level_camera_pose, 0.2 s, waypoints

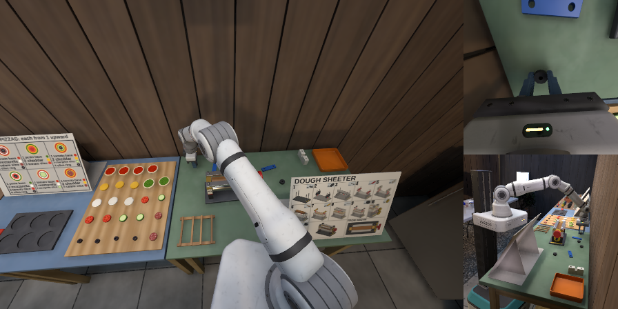R -207 791 606, 0 100 0, 6 0 -100, 26. Base. Camera 810, 0 76 65, 100 0 0
R448698402500600500506500400026 B500500500

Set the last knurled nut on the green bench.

R448699402500600500506500400000
